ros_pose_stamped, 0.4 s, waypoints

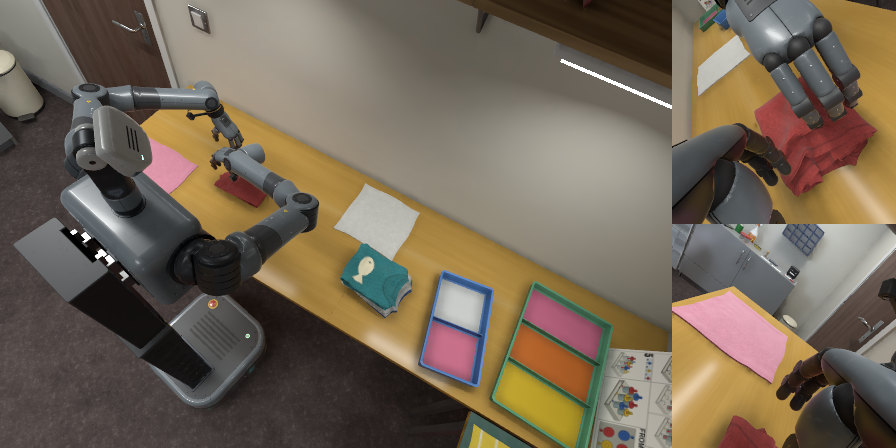R 445 227 932, -2 17 -99, -10 98 17, 54, tips 16 11 124, 27 82 125, 6 82 125, -16 83 121. L 537 326 928, -5 22 -97, -20 95 22, 56, tips 16 -11 124, 27 -83 125, 6 -83 125, -16 -83 121. Base. Camera -64 -559 2115, 45 24 -86, 63 -77 11
right_pose: {position: {x: 0.4451, y: 0.2274, z: 0.9316}, orientation: {x: 0.051, y: -0.995, z: -0.084, w: 0.004}}
right_gripper: {position: 0.0545}
right_thumb: {thumb_x: 0.0165, thumb_y: 0.0111, thumb_z: 0.1237}
right_index: {index_x: 0.0268, index_y: 0.0820, index_z: 0.1247}
right_middle: {middle_x: 0.0056, middle_y: 0.0822, middle_z: 0.1246}
right_ring: {ring_x: -0.0158, ring_y: 0.0826, ring_z: 0.1214}
left_pose: {position: {x: 0.5370, y: 0.3261, z: 0.9283}, orientation: {x: 0.102, y: -0.988, z: -0.113, w: 0.012}}
left_gripper: {position: 0.0560}
left_thumb: {thumb_x: 0.0164, thumb_y: -0.0106, thumb_z: 0.1238}
left_index: {index_x: 0.0268, index_y: -0.0830, index_z: 0.1248}
left_middle: {middle_x: 0.0056, middle_y: -0.0831, middle_z: 0.1249}
left_ring: {ring_x: -0.0158, ring_y: -0.0833, ring_z: 0.1211}
base: {forward: 0.0000, left: 0.0000, turn_left: 0.000}

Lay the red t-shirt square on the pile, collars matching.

right_pose: {position: {x: 0.4590, y: 0.1337, z: 0.9295}, orientation: {x: 0.062, y: -0.998, z: -0.032, w: 0.004}}
right_gripper: {position: 0.0506}
right_thumb: {thumb_x: 0.0165, thumb_y: 0.0152, thumb_z: 0.1237}
right_index: {index_x: 0.0268, index_y: 0.0800, index_z: 0.1248}
right_middle: {middle_x: 0.0056, middle_y: 0.0820, middle_z: 0.1246}
right_ring: {ring_x: -0.0158, ring_y: 0.0824, ring_z: 0.1213}
left_pose: {position: {x: 0.5369, y: 0.3261, z: 0.9283}, orientation: {x: 0.102, y: -0.988, z: -0.113, w: 0.011}}
left_gripper: {position: 0.0561}
left_thumb: {thumb_x: 0.0165, thumb_y: -0.0106, thumb_z: 0.1239}
left_index: {index_x: 0.0271, index_y: -0.0833, index_z: 0.1248}
left_middle: {middle_x: 0.0056, middle_y: -0.0835, middle_z: 0.1248}
left_ring: {ring_x: -0.0161, ring_y: -0.0836, ring_z: 0.1211}
